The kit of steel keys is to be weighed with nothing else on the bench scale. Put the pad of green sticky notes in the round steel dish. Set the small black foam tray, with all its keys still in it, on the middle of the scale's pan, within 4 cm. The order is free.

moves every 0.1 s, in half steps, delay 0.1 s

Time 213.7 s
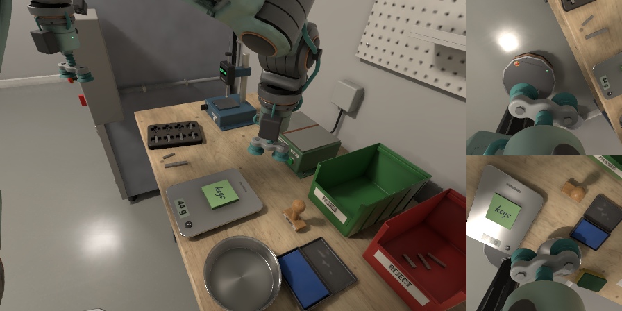C539 R523573340499600500595501468040e457485315 L421556377500600500594500467040e351485348

hold
R496502502
R491508505
R485516513
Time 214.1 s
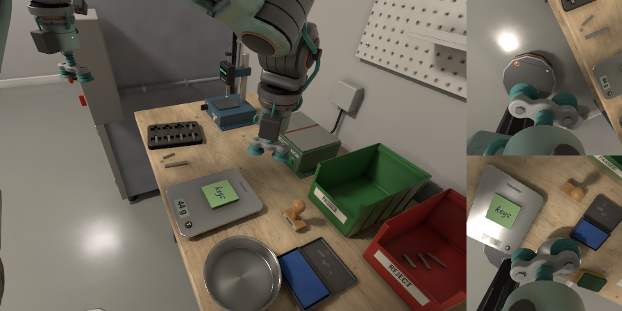C539 R522573340499600500595501468040e457485315 L421556377500600500594500467040e351485348

R476524520
R467532527
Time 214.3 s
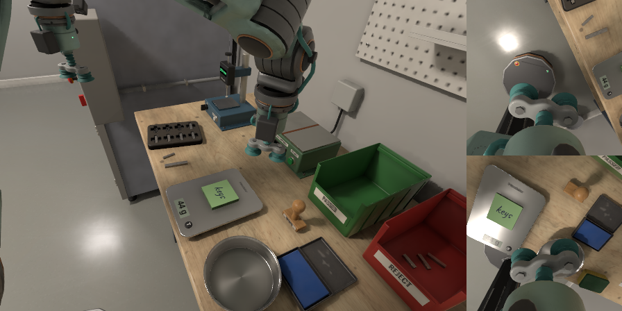C539 R521574341499600500595501468040e457486316 L421556377500600500594500467040e351485348

R459540532
R454548536
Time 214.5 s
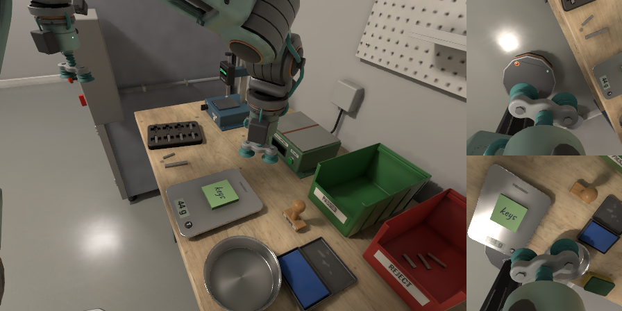C539 R518578344499600500595501468040e455487318 L421556377500600500594500467040e351485348

R450558539
R452566539
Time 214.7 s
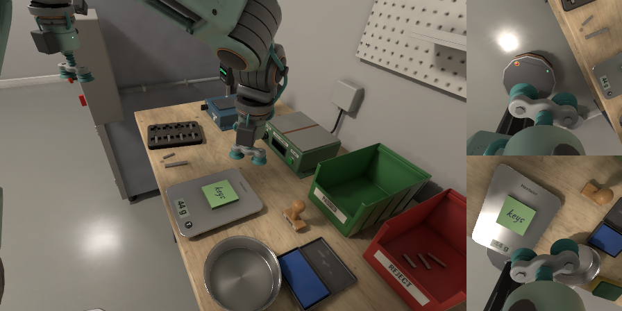C539 R513583348499600500595500468040e453488321 L421556377500600500594500467040e351485348

R456570536
R463570528
